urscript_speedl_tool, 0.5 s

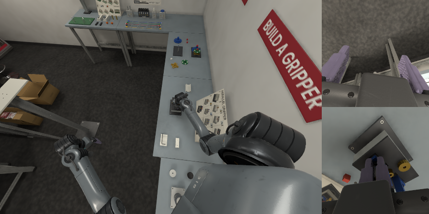R 147 879 445, 2 99 13, -81 -6 58, 9. L -440 735 74, 0 100 0, 64 0 77, 94. Base. Camera 1851, 0 89 45, 100 0 0

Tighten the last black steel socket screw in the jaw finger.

speedl(in_tool([0.001, 0.000, 0.001, 0.00, 0.01, 0.72]), a=5) # right
rq_move(255) # right
speedl(in_tool([0.000, 0.000, 0.000, 0.00, 0.00, 0.00]), a=5) # left
rq_move(0) # left
set_base([0.000, 0.000, 0.000])
